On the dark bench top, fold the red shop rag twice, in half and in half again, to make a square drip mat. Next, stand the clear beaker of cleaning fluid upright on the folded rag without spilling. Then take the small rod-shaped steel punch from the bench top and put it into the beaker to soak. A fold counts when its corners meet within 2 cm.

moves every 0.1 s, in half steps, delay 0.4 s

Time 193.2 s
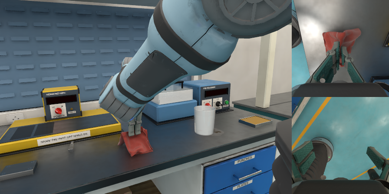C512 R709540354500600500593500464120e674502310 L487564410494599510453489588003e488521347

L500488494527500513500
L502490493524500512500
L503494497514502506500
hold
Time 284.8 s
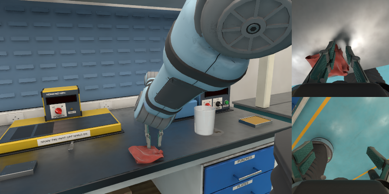C512 R709545354500600500593500464120e674506310 L505578413497600500600503507032e505529354

L500500500
L502494501500500500518
L519472507511498501500
L539448512523498502535
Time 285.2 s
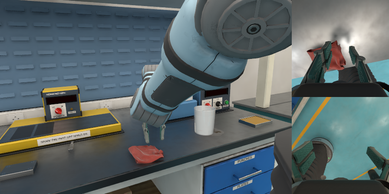C512 R709545354500600500593500464120e674506310 L506573413500600500599500515044e503528354

L558442515530498502500
L571442518532498502523
L583448521532498502500
L587454523528498503525
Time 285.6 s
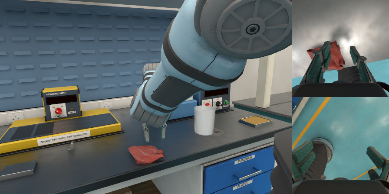C512 R709545355500600500593500464120e674506310 L507570414500600504599500515055e503528354

L592458524525498501500
L592464526523498502518
L595470530521498502500
L596474531520498505500
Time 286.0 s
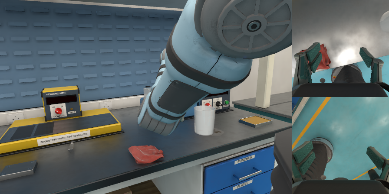C512 R709545354500600500593500464120e674506310 L522558418497596527599498517095e509533352

L596482533520498505500
L591492537518498503500
L578506543516498504500
L562516543512500505500
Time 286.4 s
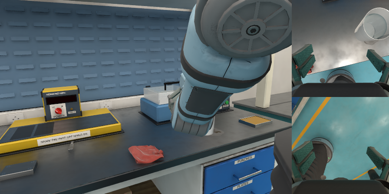C512 R709545354500600500593500464120e674506310 L542550424494590543598498518120e529534354

L535514528
L510504507
hold
hold
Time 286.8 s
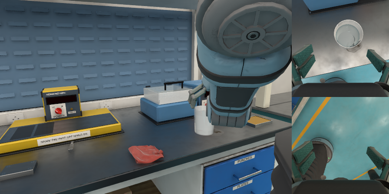C512 R710545354500600500593500464120e674507310 L561548432489584552598500521120e548530353

L500500500
hold
L498510509
L494528522
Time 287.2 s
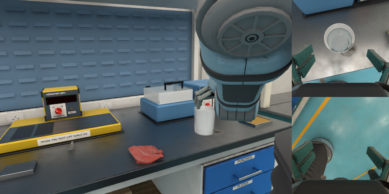C512 R709545355500600500593500464120e674506310 L565550436488583555598500520120e551527354

L490540530500500500497
L488544532
L489544534502500499497
L491540534
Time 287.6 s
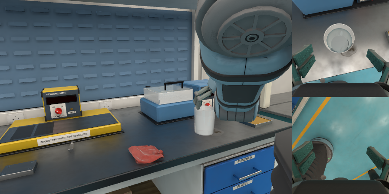C512 R710545354500600500593500464120e674506310 L565551436489583555598500520120e551527354

L491536527502500499495
L493528521
L497518511501500498469
L499506504
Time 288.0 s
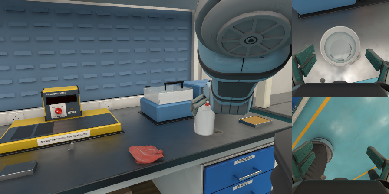C512 R709545355500600500593500464120e674507310 L563561444488583555598501520115e549524357

hold
hold
hold
hold
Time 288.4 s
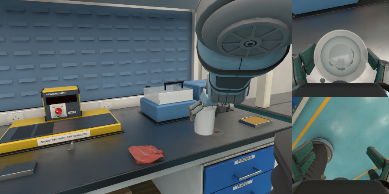C512 R709545354500600500593500464120e674506310 L562567448488583555598500521103e548518360

hold
L500500500500500500490
hold
hold
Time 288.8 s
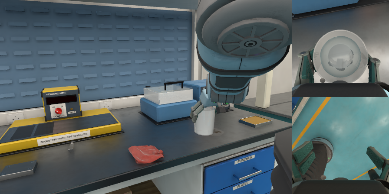C512 R709545354500600500593500464120e674506310 L562567448488583555598500521085e548518360

hold
hold
L500492500
L500482500
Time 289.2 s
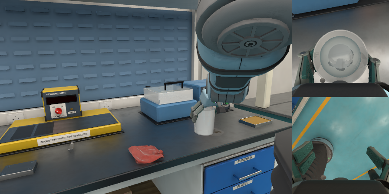C512 R709545354500600500593500464120e674506310 L562567448488583555598500521085e548518360

L500470500
L497462497
L487456489
L474456480502496501500
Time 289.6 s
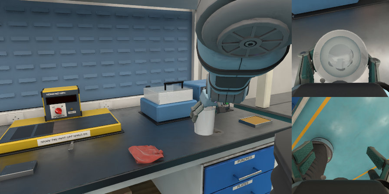C512 R709545355500600500593500464120e674506310 L562567448488583555598500521085e548518360

L459458472501492502500
L446462463500490500500
L436466458500490500500
L431472455499490502500
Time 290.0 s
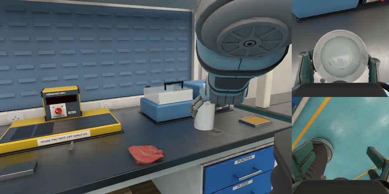C512 R710545355500600500593500464120e674506310 L561560448489583555598500520085e547520360

L433476454499490502500
L433480452498490501500
L428484451498490501500
L429486453499490502500
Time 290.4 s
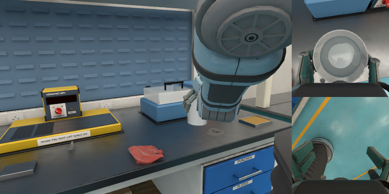C512 R709545355500600500593500464120e674506310 L550552440486582555597499526085e541529356

L428490451499492502500
L428494451499492502500
L428496451498490501500
L428498451498490501500
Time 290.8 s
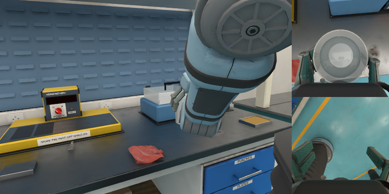C512 R709545355500600500593500464120e674506310 L536548429483583554595499532085e529536353

L428504451499490502500
L428508449499490502500
L430514449498490501500
L430520451498490501500
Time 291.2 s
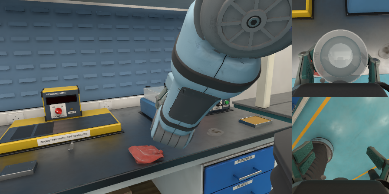C512 R709545355500600500593500464120e674506310 L520547419480583553593499537085e512539348

L443526458498490501500
L455532467498492501500
L474536480
L492536492
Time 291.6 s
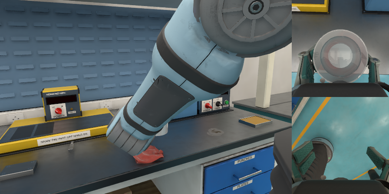C512 R709545355500600500593500464120e674506310 L505549408476582551590499543085e489536339

L501530496
L501524498
L501518498
L501512498
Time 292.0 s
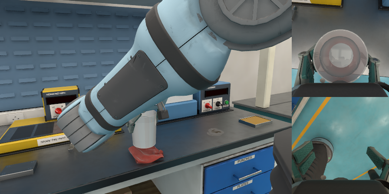C512 R709545354500600500593500464120e674506310 L496557402473582550588500548085e474528330

L501510498
L501506498
hold
hold
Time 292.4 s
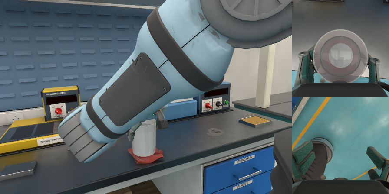C512 R709545355500600500593500464120e674506310 L496564402473583549588500548085e476532327

L500500500
hold
hold
hold
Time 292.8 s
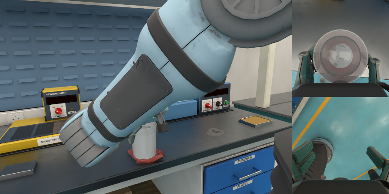C512 R709545355500600500593500464120e674506310 L496565401473583549588500548085e476533326

L500498500500500500531
hold
hold
hold
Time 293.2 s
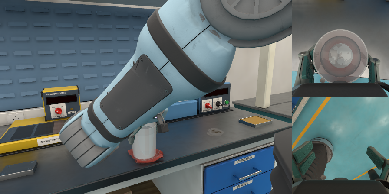C512 R709545355500600500593500464120e674506310 L496566401473583549588500548085e476533326

hold
hold
L501496498500500500504
L508478485
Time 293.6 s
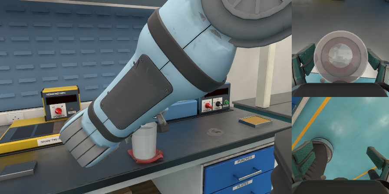C512 R709545354500600500593500464120e674506310 L496566401473583549588500548117e476533326

L513458473
L516450469
L516448469
L517450470
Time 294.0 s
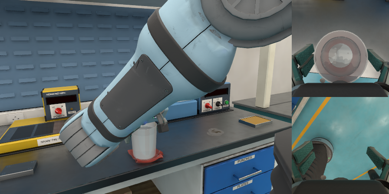C512 R709545354500600500593500464120e674506310 L496565401473583549588500548117e476533326

L515454473
L508470483
hold
hold
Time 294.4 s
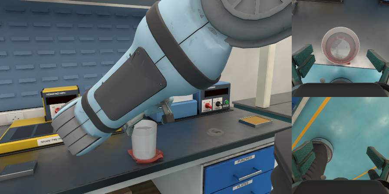C512 R709545354500600500593500464120e674506310 L499555395473582550588500548120e473528328

hold
L494518510
L489536520500500500497
L486544523
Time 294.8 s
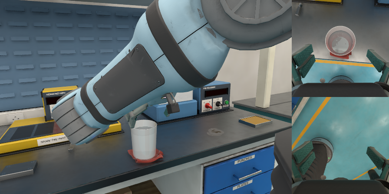C512 R709545354500600500593500464120e674506310 L501549391473582550588500548120e472525330

L484544525
L486544525
L487542522502500499493
L490534517
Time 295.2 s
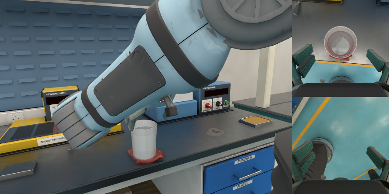C512 R709545354500600500593500464120e674506310 L500553394473583549588500548118e473527329

L491524513
L496512507
hold
hold
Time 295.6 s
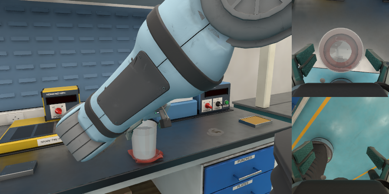C512 R709545354500600500593500464120e674506310 L497562399473583549588500548111e475531327

L500500500501500502469
hold
hold
hold
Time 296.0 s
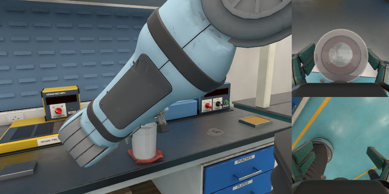C512 R709545354500600500593500464120e674506310 L496566401473583549588500548110e476533326

hold
hold
hold
L499500498499500498490
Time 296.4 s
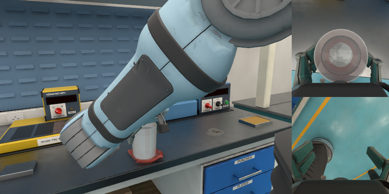C512 R709545354500600500593500464120e674506310 L496566401472582549588500548085e477534326

hold
L500500500500500500500
hold
hold
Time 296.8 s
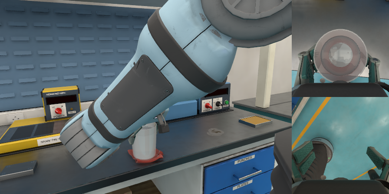C512 R709545354500600500593500464120e674506310 L496566401472582549588501548085e477534326

hold
L500492500
L500482500
L500470500
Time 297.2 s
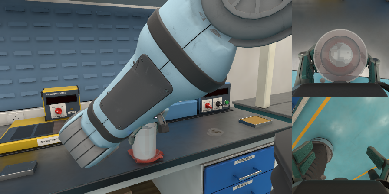C512 R709545354500600500593500464120e674506310 L496566401473583549588500548085e476533326

L500462500
L501470498
L499484498
L500494500
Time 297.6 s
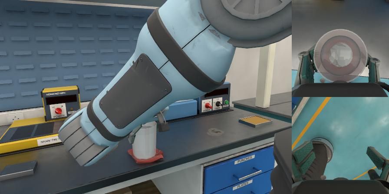C512 R709545355500600500593500464120e674506310 L496564401473583549588500548085e476532327

hold
L501498498
L503504489
L503510481
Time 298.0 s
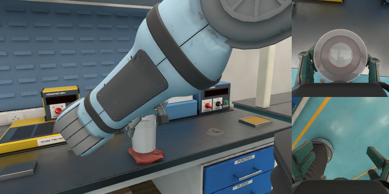C512 R709545355500600500593500464120e674506310 L496559401473583549588500548085e474529329

L502514485
L500516494
L501514498
L502510499
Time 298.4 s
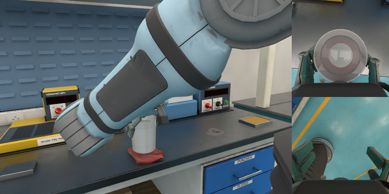C512 R709545355500600500593500464120e674506310 L496560400473583549588500548085e474529328

L501508498
L501506498
L501502498
hold
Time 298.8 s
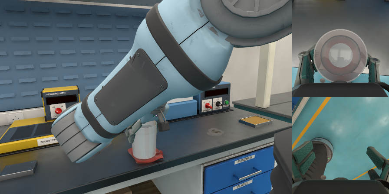C512 R709545355500600500593500464120e674506310 L496564399473583549588500548085e474531326

hold
hold
L500500500500500500531
hold
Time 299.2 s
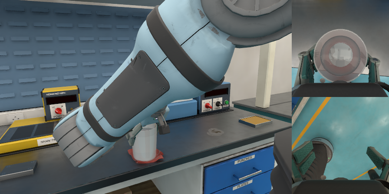C512 R709545355500600500593500464120e674506310 L496566399473583549588500548085e475532325

L499500498
hold
hold
hold
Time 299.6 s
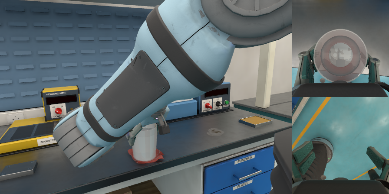C512 R709545355500600500593500464120e674506310 L496566399473583549588500548086e475532325

L504488493500500500504
L511466480
L515452471
L516448469
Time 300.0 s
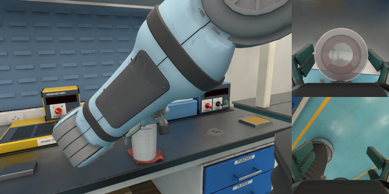C512 R709545354500600500593500464120e674506310 L496566398473583549588500548117e475532325

L516448469
L515450471
L511462478
L506482490
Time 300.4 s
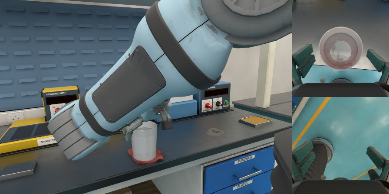C512 R709545354500600500593500464120e674506310 L498559395473582550588500548120e472529326

L501496498
hold
hold
L493518510
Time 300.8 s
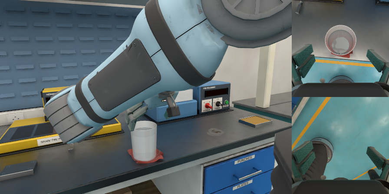C512 R709545354500600500593500464120e674506310 L501549389473582550588500548120e470523329

L487536522500500500497
L485544527
L485542527500500500497
L487544527
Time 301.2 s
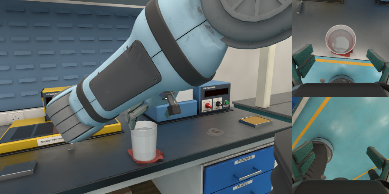C512 R709545354500600500593500464120e674506310 L502549388473583549588500548120e471524329

L486542525502500499495
L489532520
L493522512
L495512505
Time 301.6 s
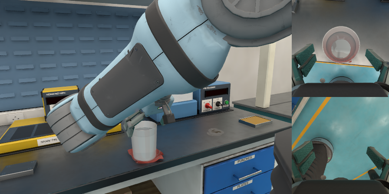C512 R709545354500600500593500464120e674506310 L498558394473583549588501548116e472528327

hold
L500500500
L500500500500500500469
hold
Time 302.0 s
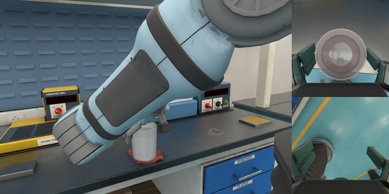C512 R709545354500600500593500464120e674506310 L496565398473583549588500548110e474532325

hold
hold
L500500500
hold
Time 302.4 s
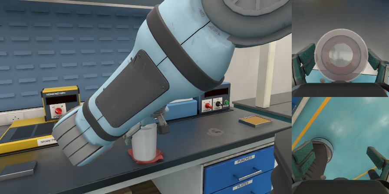C512 R709545354500600500593500464120e674506310 L496566399473583549588500548108e474532325

hold
L500500500500500500490
hold
hold
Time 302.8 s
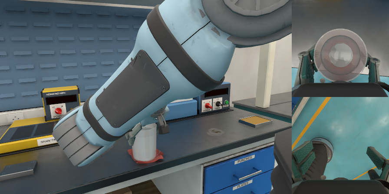C512 R709545354500600500593500464120e674506310 L496566399473583549588500548085e475532325

hold
hold
L500492500
L500482500
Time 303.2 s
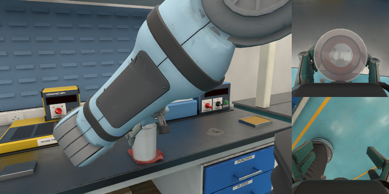C512 R709545354500600500593500464120e674506310 L496566399473583549588500548085e475532325

L500470500
L502460501
L511454511502502499500
L519454524502504501500
